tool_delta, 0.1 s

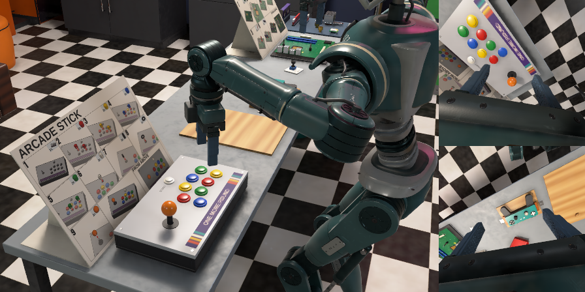R 309 483 1547, 0 100 0, -59 0 -81, 110. L -21 551 876, 0 100 0, 29 0 -96, 80. Base. Camera 1629, 1 53 85, 100 -1 0

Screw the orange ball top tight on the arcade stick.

R500500500 L504499498500501500500 B500500500
